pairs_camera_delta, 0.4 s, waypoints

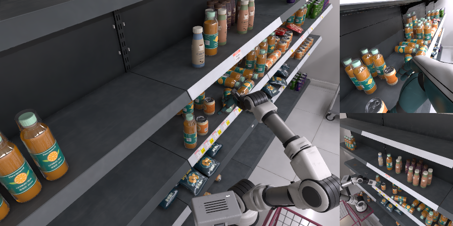R 252 -32 1190, -58 43 69, 41 -58 71, 86, tips 15 -4 125, 21 97 126, 4 97 125, -13 98 121. Camera 916, -9 -79 -60

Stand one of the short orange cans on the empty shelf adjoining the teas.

position x=-53 y=+67 z=+98 rotation rx=+0.3 ry=-0.7 rz=+0.0 grip=-1 thumb thumb_x=+0 thumb_y=+0 thumb_z=+0 index index_x=+1 index_y=+0 index_z=+0 middle middle_x=+0 middle_y=-1 middle_z=+0 ring ring_x=+0 ring_y=+0 ring_z=+0
